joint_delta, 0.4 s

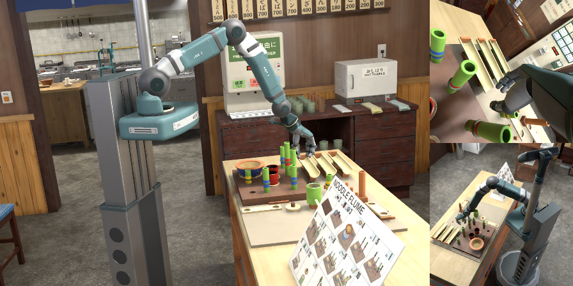R joints -41 58 97 -8 -9, 497 394 148, 1 -11 -99, 67 74 -7, 31, tips 15 24 124, 24 70 125, 7 70 125. Torso joints 861. Base. Camera 880 -1406 736, -38 88 -27, 92 37 -8

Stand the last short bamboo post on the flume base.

R570548381581446501t500500500i500500500m500500500 B500500500
